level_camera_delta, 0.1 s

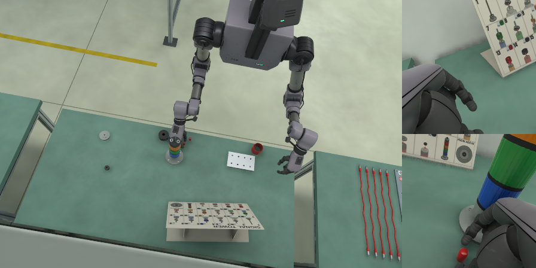R 43 1426 578, 29 95 -11, -43 2 -90, 14, tips 15 26 124, 22 67 125, 5 43 75, -11 40 67, -27 38 60. L 541 1293 407, -30 95 5, 6 -4 100, 14, tips 15 -26 125, 22 -67 126, 5 -43 74, -11 -40 66, -27 -37 59. Base. Camera 1452, 9 91 41, 99 -10 0

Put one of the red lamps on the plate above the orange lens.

R500500500500500500493t500505500i500497500m500500500r500500500l500500500 L500500500500500500501t500500500i500500500m500500500r500500500l500500500
